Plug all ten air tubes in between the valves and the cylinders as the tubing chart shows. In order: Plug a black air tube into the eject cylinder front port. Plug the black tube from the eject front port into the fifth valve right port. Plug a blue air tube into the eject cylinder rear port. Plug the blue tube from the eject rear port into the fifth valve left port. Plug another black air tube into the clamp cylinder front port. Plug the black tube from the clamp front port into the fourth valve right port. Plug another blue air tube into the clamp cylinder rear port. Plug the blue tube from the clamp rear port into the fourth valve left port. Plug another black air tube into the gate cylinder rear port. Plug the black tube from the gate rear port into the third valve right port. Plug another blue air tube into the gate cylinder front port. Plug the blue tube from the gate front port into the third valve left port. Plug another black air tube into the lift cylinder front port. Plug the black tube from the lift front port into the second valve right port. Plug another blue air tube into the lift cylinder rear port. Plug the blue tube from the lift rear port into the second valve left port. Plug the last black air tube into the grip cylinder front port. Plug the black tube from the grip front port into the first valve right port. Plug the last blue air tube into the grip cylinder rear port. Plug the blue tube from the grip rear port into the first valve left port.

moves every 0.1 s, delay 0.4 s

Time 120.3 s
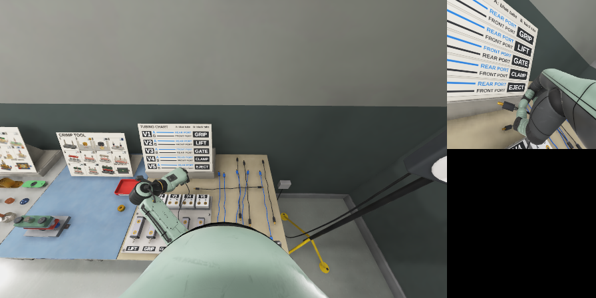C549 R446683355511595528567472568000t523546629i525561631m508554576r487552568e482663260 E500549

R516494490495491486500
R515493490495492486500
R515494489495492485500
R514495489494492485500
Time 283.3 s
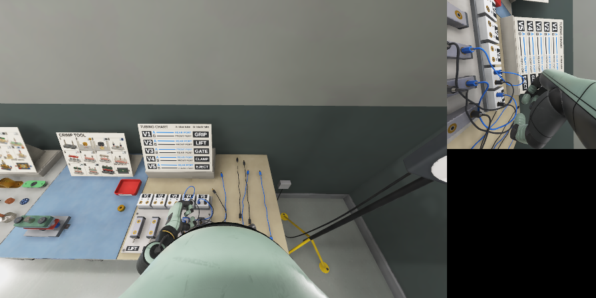C549 R467679311560573533459492591013t522534629i523579630m508553590r487548580e524663234 E500549

R519498528500511513500
R520498528501511513500
R521499528502510513500
R521499530502509513500
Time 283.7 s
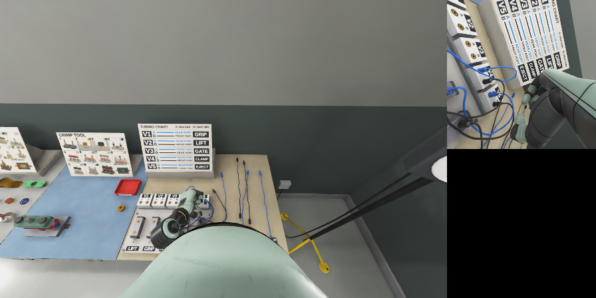C549 R474679321549585520478490597013t522534629i523579630m508553590r487548580e517664229 E500549

R521499531502509513500
R521499532503509514500
R520504530503508514500
R518510526502507514500
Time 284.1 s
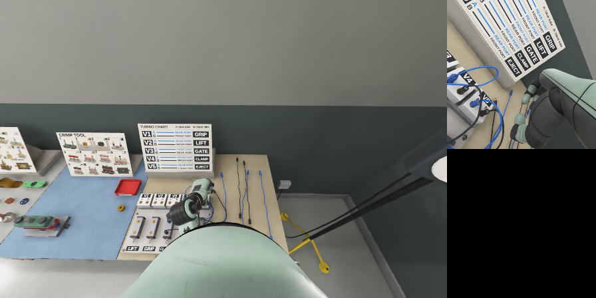C549 R483678334532594513496487599013t522534629i523579630m508553590r487548580e509664229 E500549

R514521518499505514500
R508530511497504514500
R504538505496503514500
R501542501495502513500
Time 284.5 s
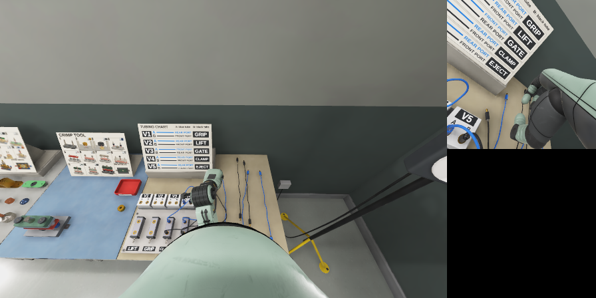C549 R491679347513598513512486598013t522534629i523579630m508553590r487548580e503665234 E500549

R500541499496502510500
R500539499498502507500
R500535500
R500530500
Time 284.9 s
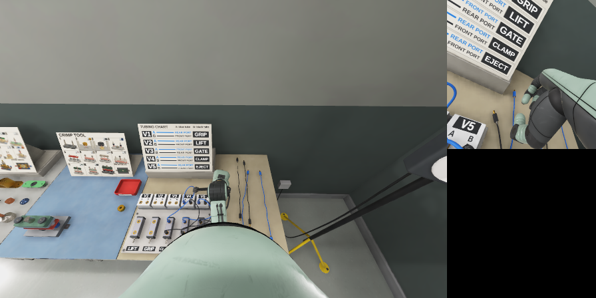C549 R493693351492599507519495598013t522534629i523579630m508553590r487548580e501666236 E500549

R500522499500500500500
R500513499
R500506500
hold
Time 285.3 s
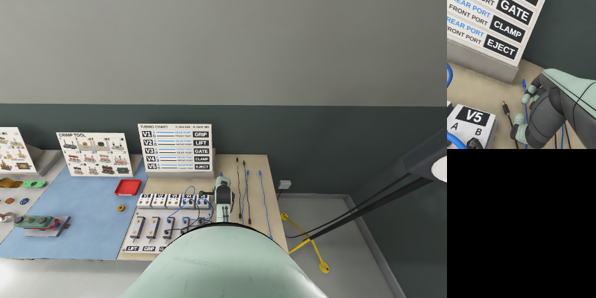C549 R493709351483598504521500598013t522534629i523579630m508553590r487548580e501665234 E500549

hold
R499506500
R498512500500501500500
R497516501499502499500
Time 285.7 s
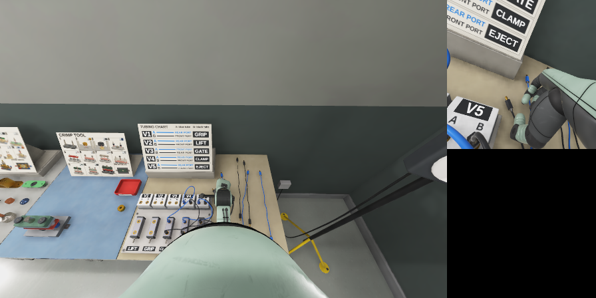C549 R493714351483598504521500598013t522534629i523579630m508553590r487548580e501665233 E500549

R498518501
R499516501
R499511500
R499507500
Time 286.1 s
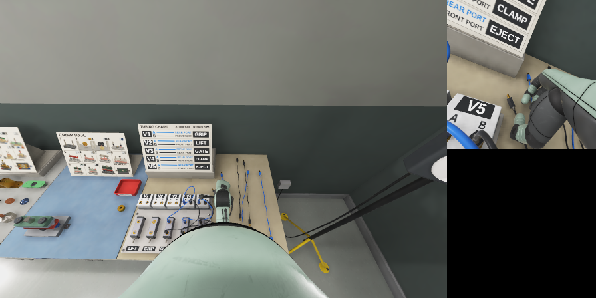C549 R492718351483598504522500597013t522534629i523579630m508553590r487548580e501665233 E500549

R500505499
hold
hold
Rt500503500i500497500
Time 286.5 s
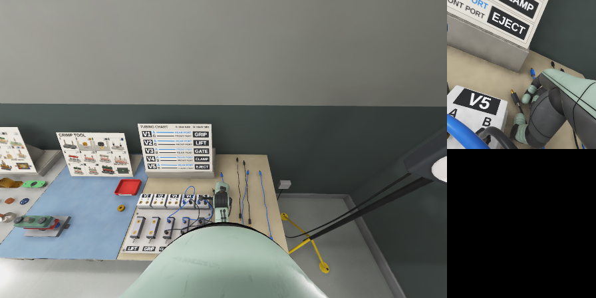C549 R492724352484599503523500597013t522534629i523579630m508553590r487548580e501665233 E500549

Rt500504500i501495500
hold
Ri501496501
Rt500502501i500496501
Ri500496501
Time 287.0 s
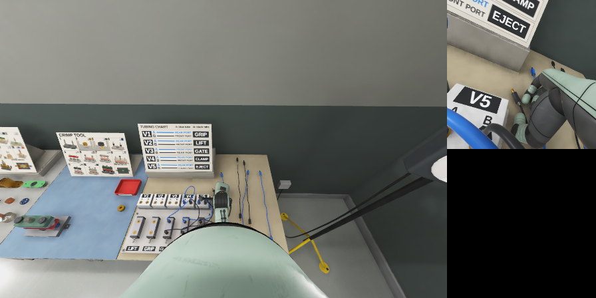C549 R492724352484599504523500597011t522535628i523577630m508553590r487548580e501665233 E500549

Rt500502500i500495500
Rt500502500i501495500
Rt500503500i501495500
R500501500t499504500i500495500
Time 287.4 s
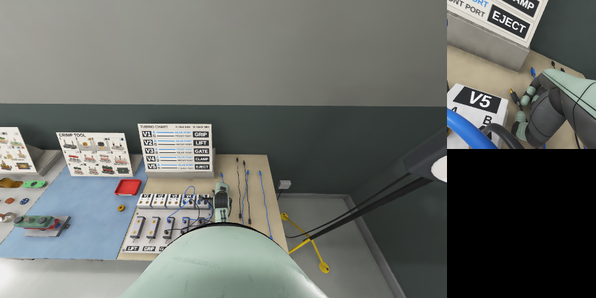C549 R492724352484599504523500597005t523539628i524572631m508553590r487548580e501665233 E500549

Ri500495500
Rt500504501i501495500
Rt500504500i501495499
R500501499t500504500
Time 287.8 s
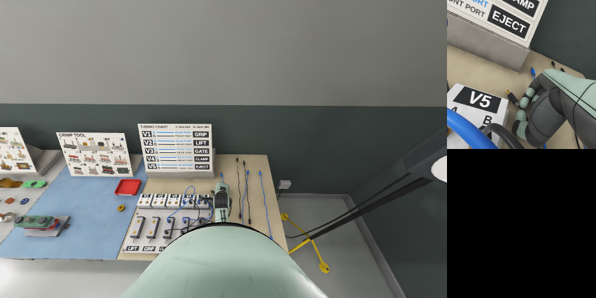C549 R492724352484599504523500597000t523541628i525566631m508553590r487548580e501665233 E500549

Rt500501499i500499499
R500501500t501509495i501491494m500500498r500500498
R500500500t503518490i504483488m500499496r500500496
R500496500t504523486i505479484
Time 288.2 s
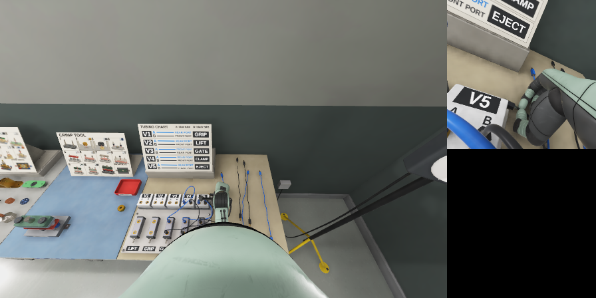C549 R492724352484599504523500597000t522544629i526562631m508553590r487548580e501665233 E500549

R500491500t503521487i504481486m500500496r500500496
R500486500t502517491i503485490m500500496r500500497
R500478500t501513493i502489493m500500496r500500497
R500473500t501510495i502491495m500500496r500501497
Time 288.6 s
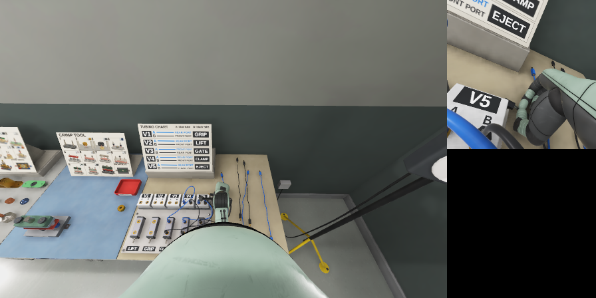C549 R492724352484599503523500597000t523546628i526560629m508552587r487549577e501665233 E500549

R499471500t501511495i502490494m500500496r500501497
R499474500t502514493i503488492m500500496r500501497
R500482500t502516491i503486490m500500496r500501497
R500490500t502517491i503485490m500501497r500501497
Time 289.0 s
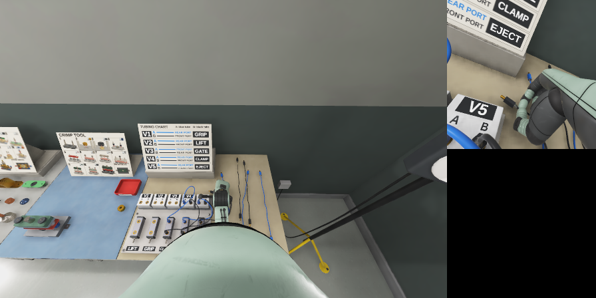C549 R492716351484599504523500597000t523546628i526560629m508552582r487549573e501665233 E500549

R500496500t501512494i502489493m500501498r500501497
Rt501511495i502490494m500502498r500501498
Rm500501499r500501499
hold
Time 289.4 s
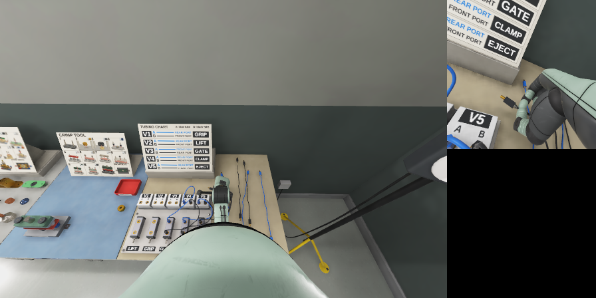C549 R492706351484599504523500597000t523546628i526560630m509552577r487550569e501665234 E500549

hold
R499496500501499499500
R497492500501498496500
R494485498502496492500
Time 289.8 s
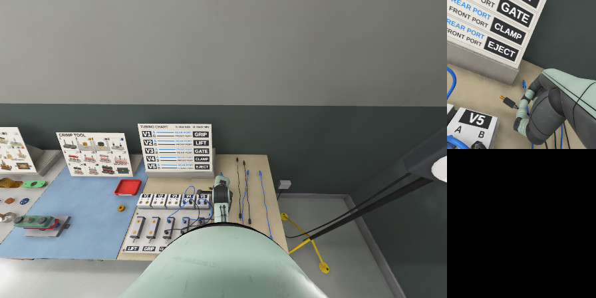C549 R492706351484599503523500597000t522546629i526560630m509554575r487551567e501665234 E500549

R491478497503495489500t501512494i502489493m500500501r500500501
R488473497504493487500
R485470497504492486500t502514492i503487491
R482470496504492485500t502517490i503485489
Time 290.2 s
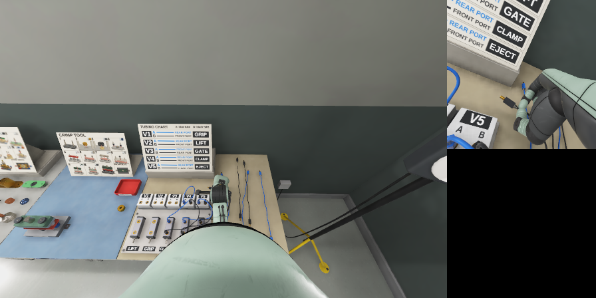C549 R491703351488599504521498598000t522546629i526560630m509554575r487552567e501665234 E500549

R480473494504493484500t502519489i503483488
R475478493503492485500t503521487i504481486
R471483492501491485500t504523486i505480485
R468488491501491485500
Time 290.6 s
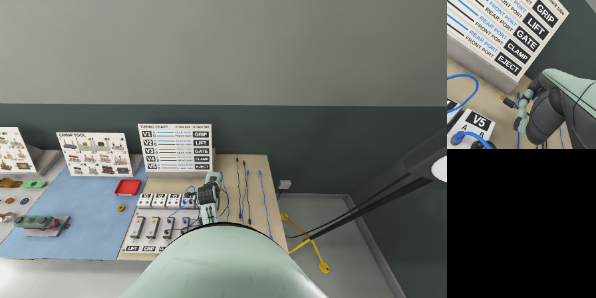C549 R486691350508599511509489599000t523546629i526560630m509554576r487552568e502665235 E500549

R465491490501491485500
R463491490501492485500t504522486i505479484
R463491489502493484500
R463494490502494484500
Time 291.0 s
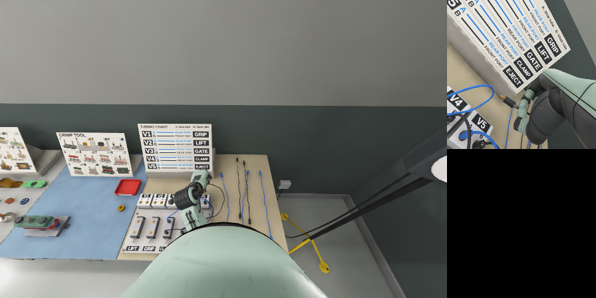C549 R475681347530594517493484598000t522547628i526560630m509554576r487552568e503666238 E500549

R465498491501496484500
R468502491500497483500
R472507492500498483500
R475510493500499483500
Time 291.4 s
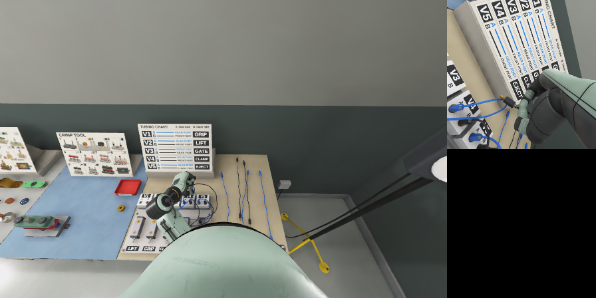C549 R460677343550583525478484596000t522548628i526559630m509554576r487552568e500666244 E500549

R476511493500499483500
R478512494500499483500
R481513494499500484500
R485514495499500487500
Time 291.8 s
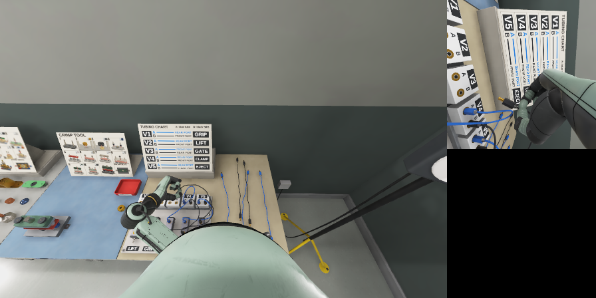C549 R447678339569567529470490595000t522548628i526559630m509554576r487552568e490665250 E500549

R489516497500500491500
R495518498500499495500
R498518499500499498500
R500514500t505521487i505481485
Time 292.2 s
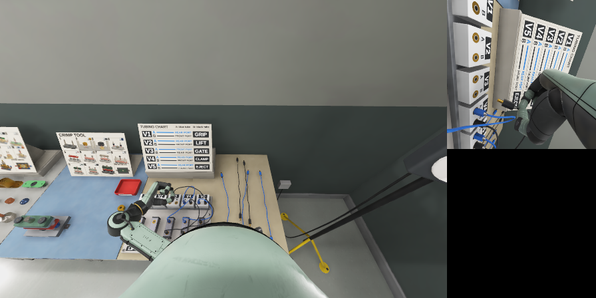C549 R438683336584547529468498595000t521547629i526560630m509554576r487552568e480663254 E500549

R500508500t504518489i504484488m500500499r500500499
R500504500t504517490i504484489
Rt503513493i503488492r500501499
Rt503511494i502489493
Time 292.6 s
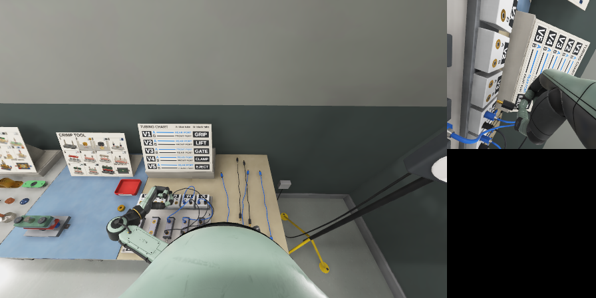C549 R436690336587540530468500595000t521547629i526560630m509554576r487552568e476662254 E500549

hold
hold
hold
Rr500499501
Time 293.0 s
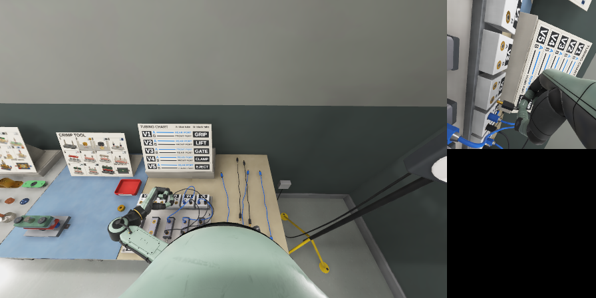C549 R436692336587541529468500595000t520546629i525560631m509554575r487552567e476662254 E500549

Rm500500501
R503502503
R506505507
R507506509
R507506509
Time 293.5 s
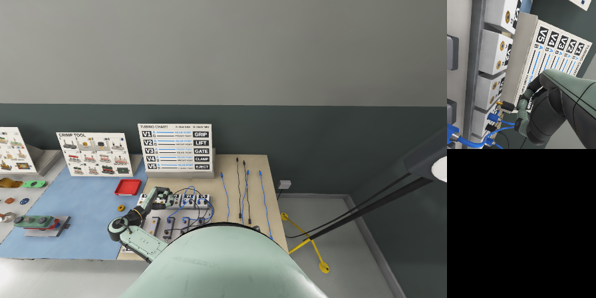C549 R436691336586541529468500595000t521546629i526560631m509554575r487552567e476662254 E500549

R505506506
R502506502
R500505500
R500505500
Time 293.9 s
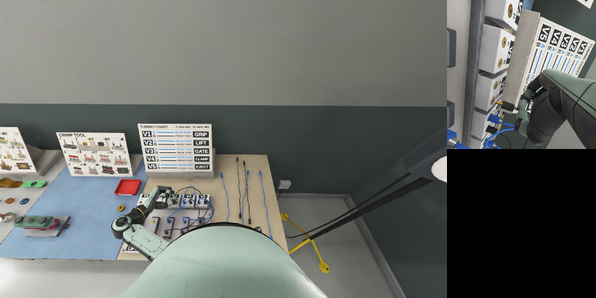C549 R438693338586541529468500595000t521546629i526560631m509554576r487552567e477662255 E500549

R500504500
R500502499
R498501496t504514492i502487491
R496501493t504517491i502485489
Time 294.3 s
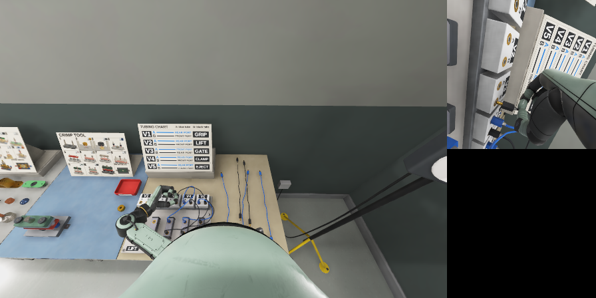C549 R440696340587541529468500595000t521546629i526560631m509554576r487552567e477662255 E500549

R495501492t504519489i503483487
R494500492t505521487i504481485
R496501495t506523486i505479484
R499501498t506524485i505479483
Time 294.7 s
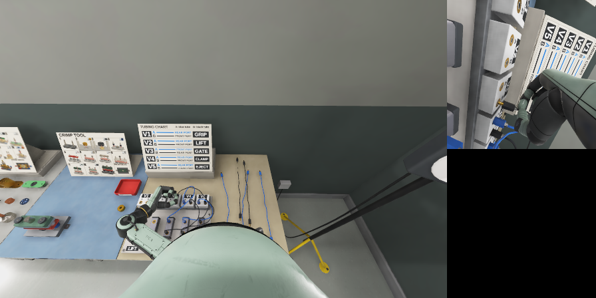C549 R439697339586541530468500595000t520546629i526560631m509554576r487552567e477662255 E500549

hold
hold
R500501500
R500502500
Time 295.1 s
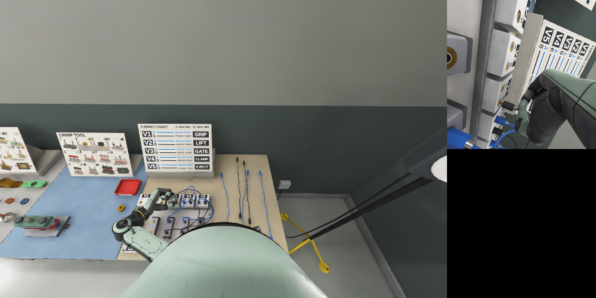C549 R437696337586541530467500595000t520546629i526560631m509554576r487552567e476662255 E500549

R500504500
R500506499t506522486i505480484
R499508499t506523486
R499509499t506524485i505479483
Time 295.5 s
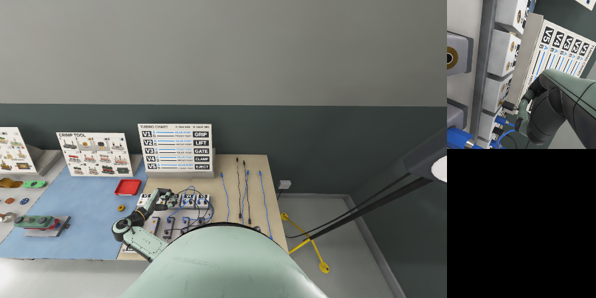C549 R437696336586541530468500595000t520546629i525560631m509554576r487552567e476662255 E500549

R500509499
R501505500
R501501500
R500499500
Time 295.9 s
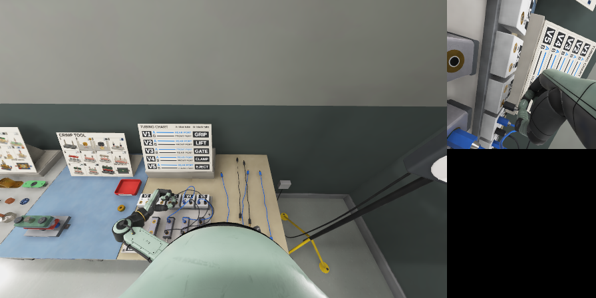C549 R436698336586541530468500595000t520546629i525560631m509554576r487552567e476662255 E500549

R500499500
R500498500
hold
Rt506522486i505480484
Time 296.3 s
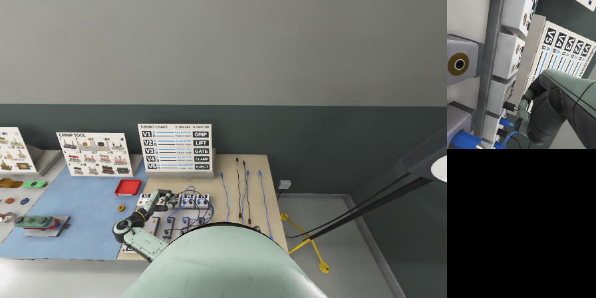C549 R436699336586541530468500595000t520546629i525560631m509554576r487552567e476662255 E500549

Rt505518489i504483488m500500499r500501499
Rt504514492i503487491m500501498r500501498
Rt504512493i503489492m500500499r500501499
Rt503504496i501500496m499501504r500498505
Rt503494499i499511499m500498507r500496511
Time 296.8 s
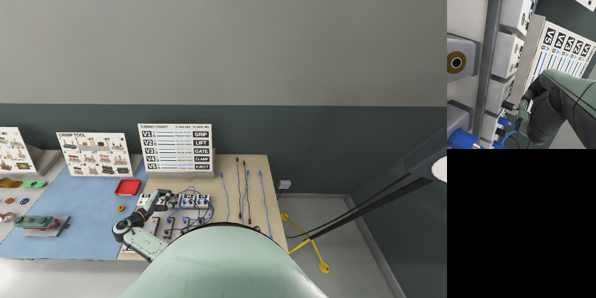C549 R437698336586541530468500595000t520546629i525560631m509554575r487552567e476662254 E500549

Rt502491500i498515500m500498509r500498508
Rt502489501i498515501m500499506r500499507
Ri498508501m499500507r500499505
Rt500498500i500502500m500500506r500499504
hold
Ri500499500m500500502
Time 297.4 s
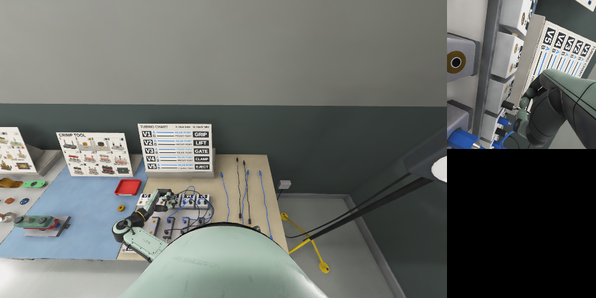C549 R437698336586541530468500595000t522542628i525569630m508553581r487549575e476662254 E500549

hold
R499500499
R497499499
R494495498
